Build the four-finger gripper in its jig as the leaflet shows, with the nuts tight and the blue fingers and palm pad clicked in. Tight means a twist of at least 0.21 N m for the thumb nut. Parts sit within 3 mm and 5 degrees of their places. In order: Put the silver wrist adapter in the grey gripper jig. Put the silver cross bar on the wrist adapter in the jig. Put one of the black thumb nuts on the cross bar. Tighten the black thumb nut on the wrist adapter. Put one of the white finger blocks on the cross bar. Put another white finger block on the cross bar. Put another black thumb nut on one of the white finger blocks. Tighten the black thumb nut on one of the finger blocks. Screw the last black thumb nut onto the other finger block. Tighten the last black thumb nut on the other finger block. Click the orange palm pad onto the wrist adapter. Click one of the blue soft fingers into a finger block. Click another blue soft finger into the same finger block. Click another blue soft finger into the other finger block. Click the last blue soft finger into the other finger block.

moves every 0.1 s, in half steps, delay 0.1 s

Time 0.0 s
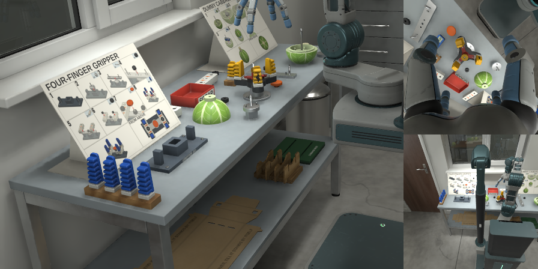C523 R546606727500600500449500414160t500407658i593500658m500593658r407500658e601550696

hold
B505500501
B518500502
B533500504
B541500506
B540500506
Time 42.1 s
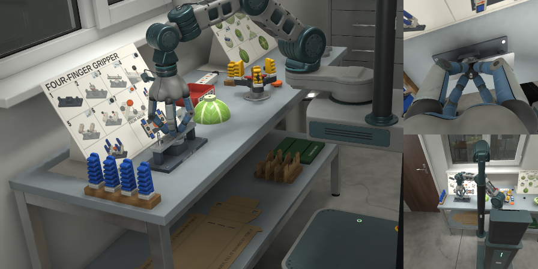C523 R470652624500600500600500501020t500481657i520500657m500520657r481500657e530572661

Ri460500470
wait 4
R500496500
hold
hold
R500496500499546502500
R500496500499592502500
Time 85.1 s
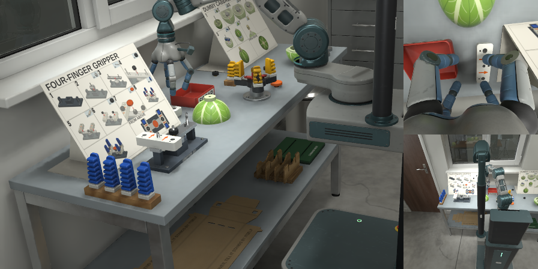C523 R463652714499600497402498481073t500454657i546500657m500546657r453500657e535569706

R429522502
R442512484
R460504479
R473502482
R488500489
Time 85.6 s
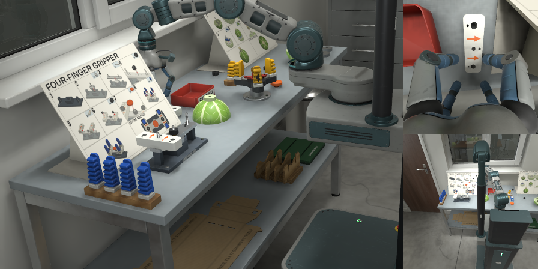C523 R448657713499600497402498479073t500454657i546500657m500546657r453500657e520582705

hold
hold
hold
R504510495
R508520494
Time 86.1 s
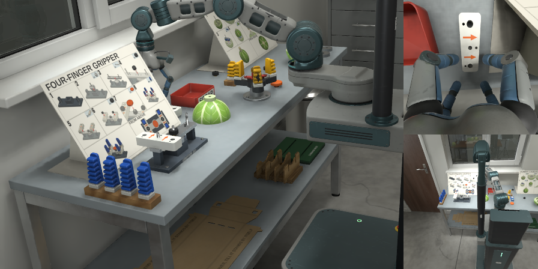C523 R447657712498600497402498480073t500454657i546500657m500546657r453500657e519583703

R516534490
R521542489
R519538487
R512526492
R507514495
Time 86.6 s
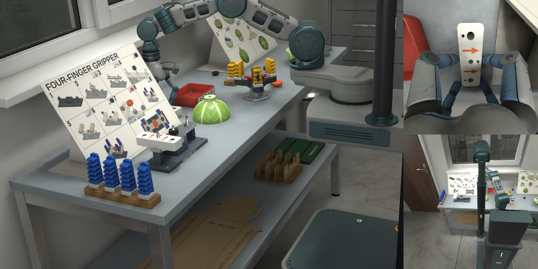C523 R451666709498600497402498480073t500454657i546500657m500546657r453500657e521581703

hold
hold
Rt500504500i495500500m500496500r505500500
hold
Rt500505500m500496500r505500500
Rt500504500i495500500m500496500r505500500
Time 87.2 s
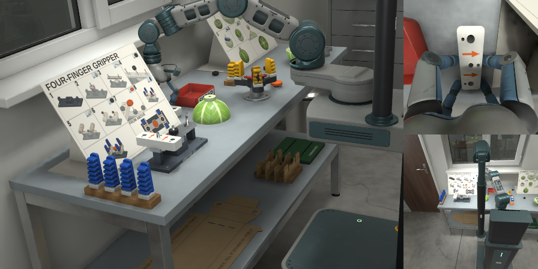C523 R452667709498600497402498480066t500458657i542500657m500543657r458500657e522581703

Rt500499500i499500500m500496500r505500500
Rt500505499i491500498m500492499r509500498
Rt500518494i474500490m500475491r526500490
Rt500529488i459500480m500460481r540500480
Rt500530487i456500477m500457477r544500477
Rr542500477
Rt500528488
Ri458500477
hold
R502496501
R502486513
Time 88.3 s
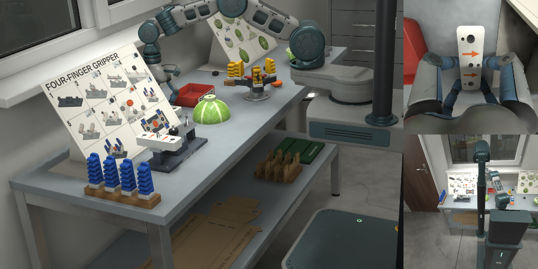C523 R452667709498600497402498480058t500462656i538500657m500539657r462500657e522581703

R506472524
R519452530e525480520
R537436524500498500500e544464520
R559426506
R573424484
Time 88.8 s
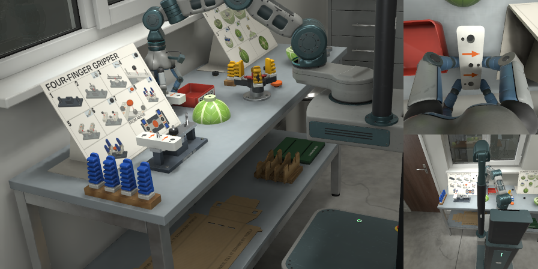C523 R456658714498600497402497479058t500462656i538500657m500539657r462500657e527576707

R575428460498498499500
R570434442
R557444420
R543452405500498497500
R529464395
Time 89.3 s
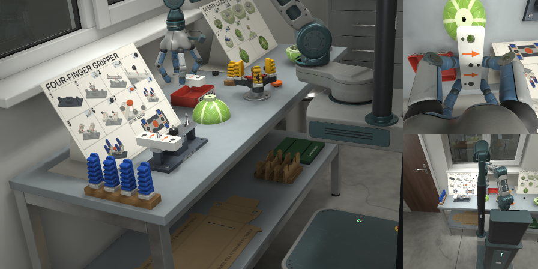C523 R475639700497600497403497478058t500462656i538500657m500539657r462500657e546560703

R515472388498498499500
R505480385
R500486385498498499500
R492490384
R488496386500498500500
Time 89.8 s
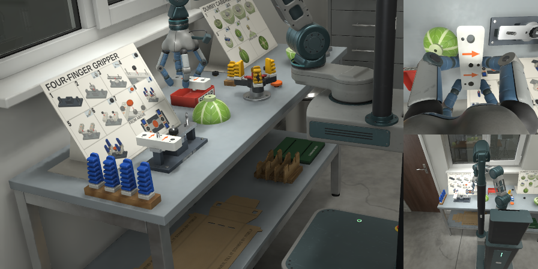C523 R477633670498600497403497476058t500462656i538500657m500539657r462500657e549557691

R486504395500498500500
R487512409
R488520428
R492528448
R495528469
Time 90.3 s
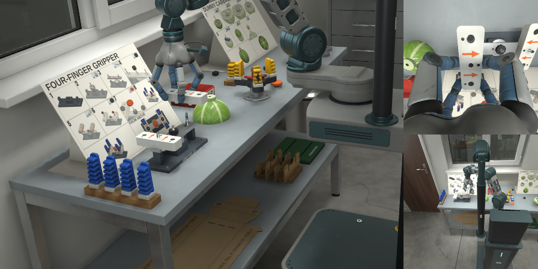C523 R474636646498600497403498475058t500462656i538500657m500539657r462500657e542559677

R498522487
R498512496
hold
hold
R502498501
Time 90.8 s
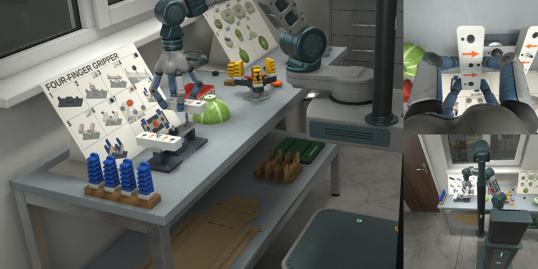C523 R474640643498600497403497475058t500462656i538500657m500539657r462500657e539561675

R502500501
R502508501
R500518503e496508505
R500520503e496510505
R502516501
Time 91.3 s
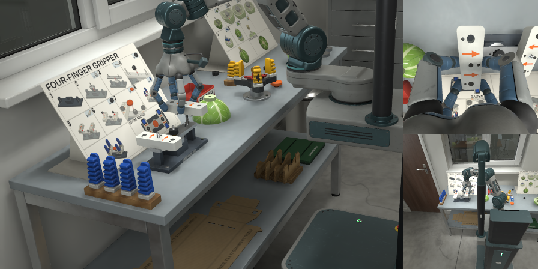C523 R474642643498600497403497475058t500462656i538500657m500539657r462500657e539561675

R501522498
R498532499500498500500
R499536502
R499532502
R500522503
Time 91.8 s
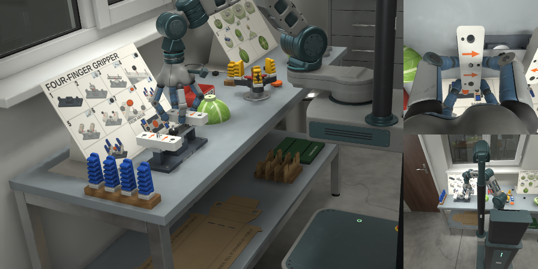C523 R474650644498600497403497474058t500462656i538500657m500539657r462500657e538563675

R500512500
R500504500
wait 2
Rt500514495i477500491m500477491r523500491
Rt500501500i499500500m500501500r499500500
Rt500498500i502500500m500502500r498500500
R500500500t500496500i504500500m500504500r496500500
Rt500493500i507500500m500507500r493500500
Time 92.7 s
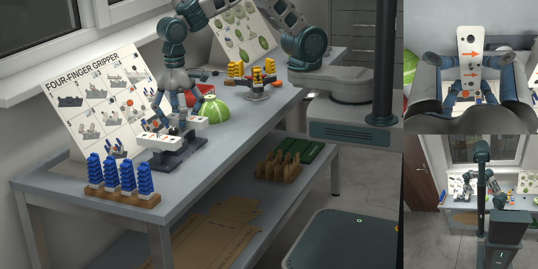C523 R474653644498600497403497475063t500459656i541500657m500541657r459500657e537564675

Rt500492500i508500500m500507500r492500500
Rt500495501
R500496500i503500501m500502501
R500482500r499500501
R499464502
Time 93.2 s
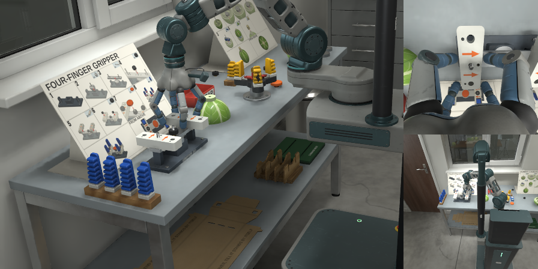C523 R474652644498600497403497475078t500451657i549500657m500548657r451500657e537564675

R496448510
R495444517
R497462513
Re502488494
Re500484484
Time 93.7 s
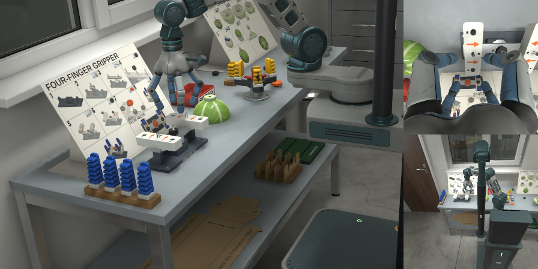C523 R473641646498600497403497475078t500451657i549500658m500548658r451500658e539561676

Re502484483
R502496513t500509500i490500500m500490500r510500500
R503488542503500500500t500512500i487500500m500488500r512500500
R504484575503504500500t500512500i487500500m500487500r513500500
R509490596504506498500t500512500i487500499m500487499r513500499
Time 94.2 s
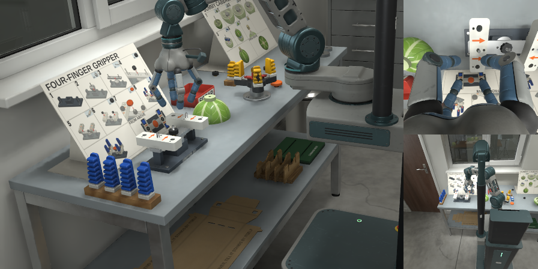C523 R473640652498600498403497475059t500461657i539500658m500539658r460500658e540558676

R514496608505506497500t500502500i496500499m500496499r504500499
R517502611505506497500t500510496i483500494m500483494r517500494
R520504611505508497500t500503500i497500500m500497500r503500500
R523506610505508497500t500511496i484500494m500484494r516500494
R523508610507510495500t500497502i504500503m500504503r496500503
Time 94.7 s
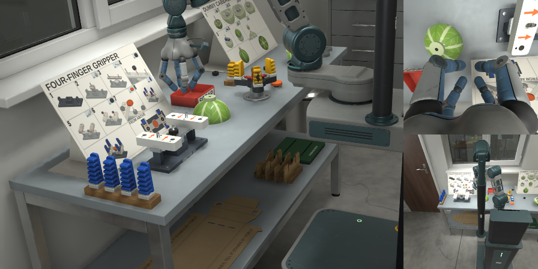C523 R477640681500600502402500481034t500472656i525500655m500525655r475500655e546556687

R521508609507510495500t500502500i495500499m500495499r505500499
R521510609507510495500t500511495i484500492m500484492r516500492
R523510610507510495500t500499501i501500501m500501501r499500501
R523512610507510495500t500495503i510500504m500510504r491500504
R523514608507510495500
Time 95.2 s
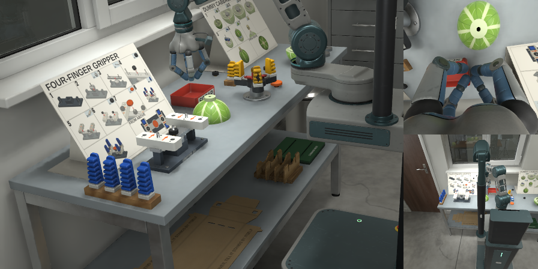C523 R483642710504600507401505490020t500477655i517500653m500516653r483500653e549556698

R523514608508510497500
R523514610510510495500r497500501
R524516609508510494500
R523518608507510495500
R521518609507510495500
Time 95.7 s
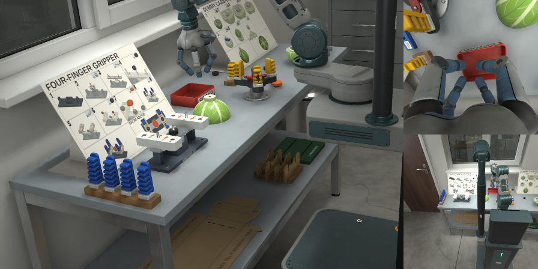C523 R490646740510599512401510500036t500473657i527500657m500527657r473500657e547559707

R521518609507510495500
R523520608505508497500
R524520609505508497500
R524520609505506497500
R521522606505506497500
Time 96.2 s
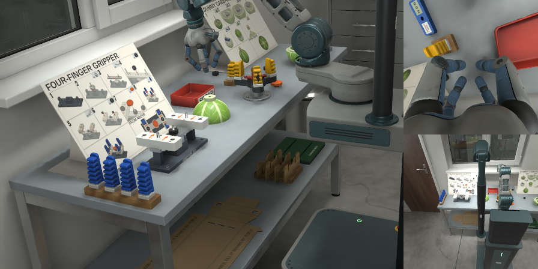C523 R496651769515598514401514508036t500472657i528500657m500527657r473500657e542567720

R524520603
R522518596504502498500
R518516585
R513514570
R510510552e475560523
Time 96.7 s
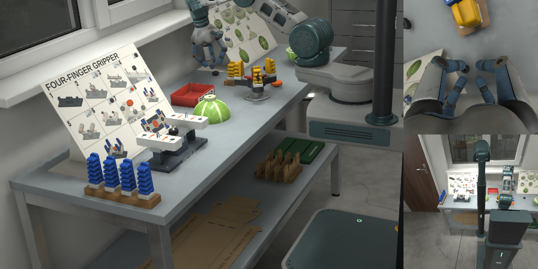C523 R502656795517597516402515511036t500472657i528500657m500527657r473500657e537580734

R509508535e485542514
R507506519502500501500e495518509
Re499506504
R499500502
hold
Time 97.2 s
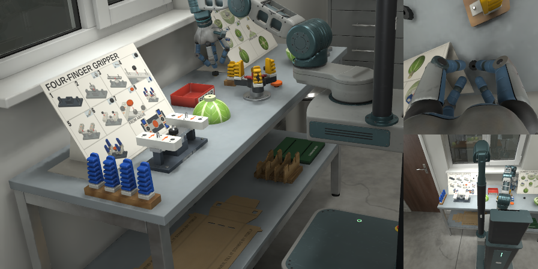C523 R504658802516597516402514511036t500472657i528500657m500527657r473500657e534589738

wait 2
R500504503
R502514507
R502532510501500498500e493502496
R500546506e492494493
R497542497500500500500e498496493
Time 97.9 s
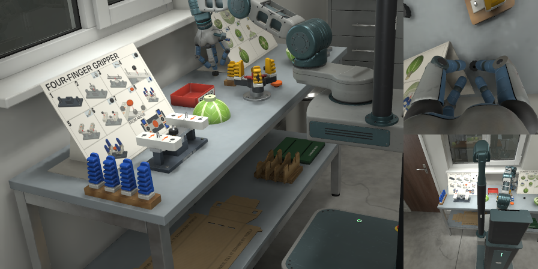C523 R504661803517597517402515511036t500472657i528500657m500527657r473500657e533590738

R498528499
R492514493
R485504487
R483500485
R483500485
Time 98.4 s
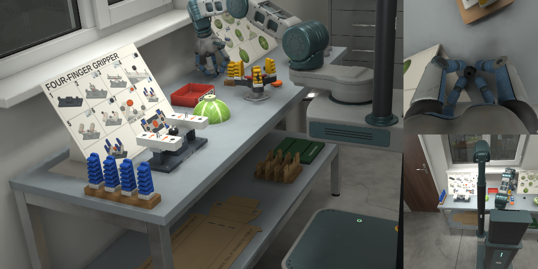C523 R503668801517597517402515511036t500472657i527500657m500527657r473500657e532590736

R482500484
R483500483i501500501
R489500488
R494500495499500502500
R499502502492500509500i502500501
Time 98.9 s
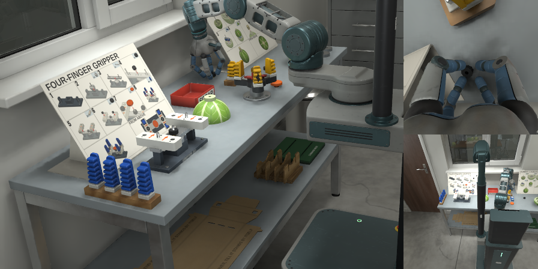C523 R499668797517597517402515511036t500472657i527500657m500527657r473500657e530590734

R503504505485500514500
R509504508481500518500
R509504508483500520500
R508502507485500517500
R506502505489500512500
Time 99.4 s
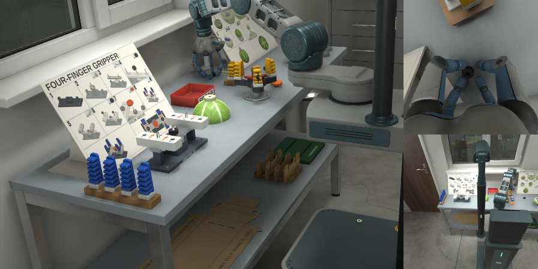C523 R499668798505600505401505510036t500472658i528500658m500527657r473500657e537587738

Ri500500499
R503500503497500503500
hold
Rt500505500i495500500m500496500r505500500
Ri496500500
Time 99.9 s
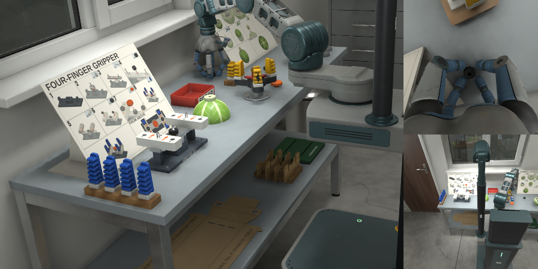C523 R500669799500600500400500510036t500472658i528500657m500527657r473500657e541587741

Rt500505500i496500500m500496500r505500500
Rt500505500i495500500m500496500r505500500
Rt500505500m500496500r505500500
Rt500501500i501500500m500495500r501500500
Rt500506497i491500496m500492496r509500496
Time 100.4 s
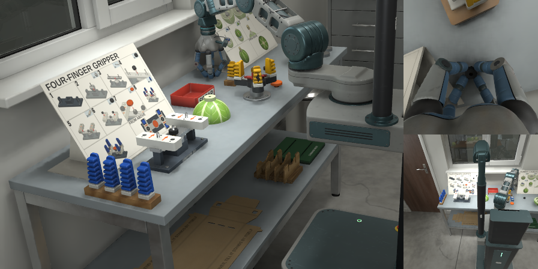C523 R500669799500600500400500510024t500479658i523500658m500522658r478500658e541587741

R498500499t500517490i474500486m500476486r526500485
Rt500527483i461500474m500463474r539500473
Rt500529482i459500470m500460470r541500469
Rt500527483
hold
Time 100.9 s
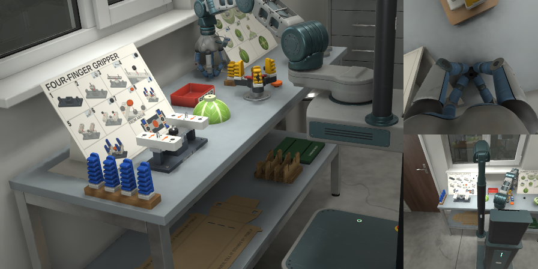C523 R500669799500600500400500510020t500482656i521500657m500520657r481500657e541587741

hold
R499482492500496500500
R497466479500490500500
R494454452500478500500
R491452428500466500500
R488452407500456500500
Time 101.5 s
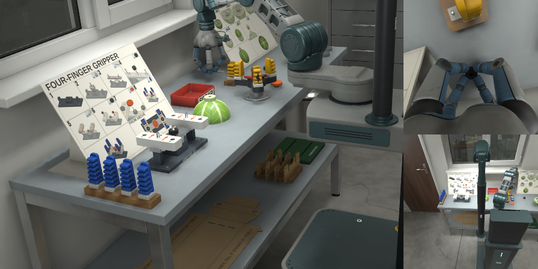C523 R499662792500600500400500498020t500482656i521500657m500520657r481500657e541581737

R486454392498450499500
R484456385498446499500
R485458381498444499500
R484462379498442499500m500460469e508454412
R484464379498442499500
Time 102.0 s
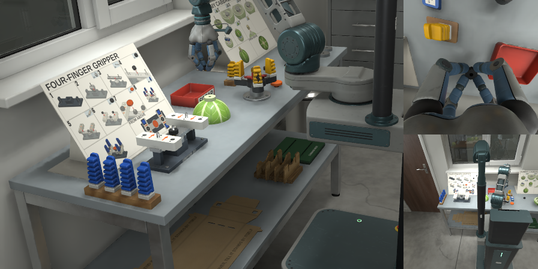C523 R495650762499600500412499452020t500482656i521500657m500520657r481500657e543563715

R482466378498442499500
R485468378498442499500
R483470376498442499500
R483472376498442499500
R482474378498442499500
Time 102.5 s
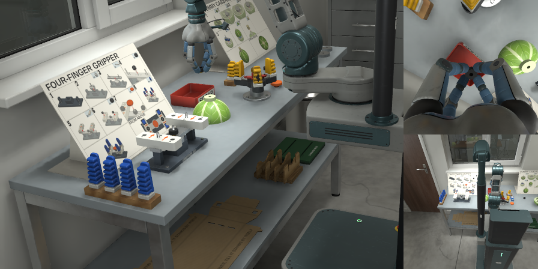C523 R491641729499600500450500413020t500481656i521500657m500520657r481500657e548554694

R482476378498442499500
R483478376498442499500
R483480376498442499500
R483480376498442499500
R483482376498442499500e504500453
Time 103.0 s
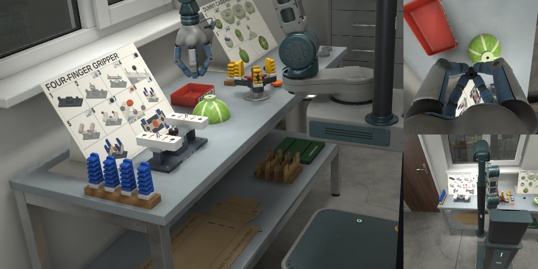C523 R486635696500600500502500400020t500481656i521500657m500520657r481500657e553551679

R483486376498440499500e498500453
R482490375500440500500
R483494376500442500500
R485500378497442500500
R484508385497446500500
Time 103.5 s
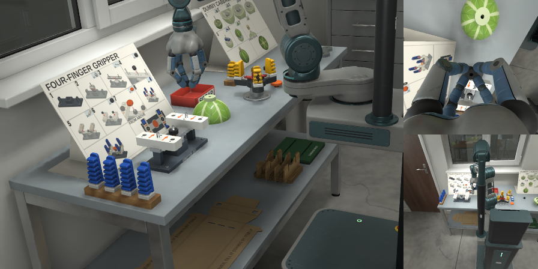C523 R482632666501600500550500413020t500481656i521500657m500520657r481500657e552551667

R485516399500452500500
R489526421500464500500
R492534445497474500500t500526484i459500469
R495532472497486500500
R499526489499494502500
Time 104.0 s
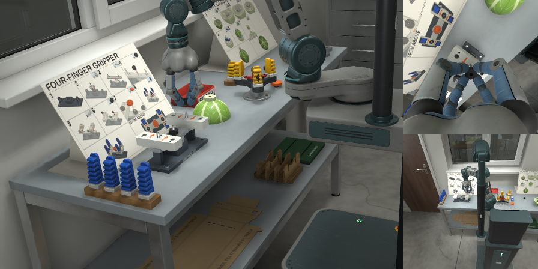C523 R479639641502600500580498440020t500481656i521500657m500520657r481500657e546553658

R501516496
hold
hold
hold
R500504503
R500510503498500499500
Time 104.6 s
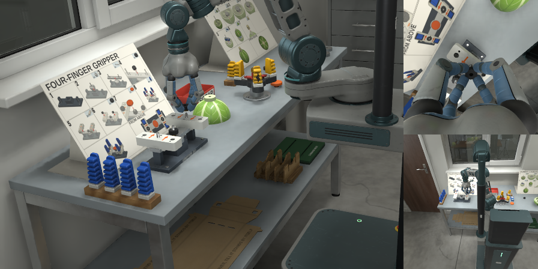C523 R479642640501600499581499442020t500481656i521500657m500520657r481500657e545554658

R500512503
R500512503
R500512500i459501469m501459468r540501469
R500510500
R500508500
